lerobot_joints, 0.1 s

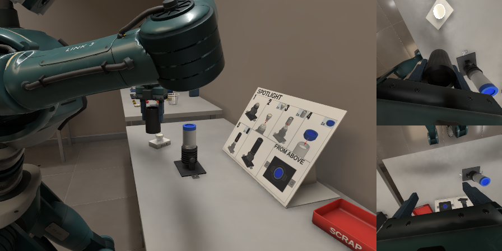R joints 102 36 -70 106 -72 112 -105, 394 -136 331, 0 0 -100, 0 100 0, 110. L joints 88 56 -85 122 -89 93 120, 380 210 165, 0 0 -100, 81 -59 0, 58. Torso joints 385. Base. Camera 209 -683 419, 32 90 -30, 94 -33 0
{"right_j1.pos": 101.8, "right_j2.pos": 36.4, "right_j3.pos": -70.4, "right_j4.pos": 106.2, "right_j5.pos": -72.3, "right_j6.pos": 112.2, "right_j7.pos": -104.9, "right_grip.pos": 100, "left_j1.pos": 88.3, "left_j2.pos": 56.1, "left_j3.pos": -85.5, "left_j4.pos": 122.0, "left_j5.pos": -89.1, "left_j6.pos": 93.2, "left_j7.pos": 120.0, "left_grip.pos": 52, "t1.pos": 385.2, "forward.pos": 0.0, "left.pos": 0.0, "turn_left.pos": 0.0}

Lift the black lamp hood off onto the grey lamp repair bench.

{"right_j1.pos": 101.8, "right_j2.pos": 36.4, "right_j3.pos": -70.4, "right_j4.pos": 106.2, "right_j5.pos": -72.3, "right_j6.pos": 112.2, "right_j7.pos": -104.9, "right_grip.pos": 100, "left_j1.pos": 84.4, "left_j2.pos": 56.0, "left_j3.pos": -87.6, "left_j4.pos": 121.7, "left_j5.pos": -93.8, "left_j6.pos": 89.8, "left_j7.pos": 114.3, "left_grip.pos": 43, "t1.pos": 385.3, "forward.pos": -0.1, "left.pos": 0.0, "turn_left.pos": 0.0}
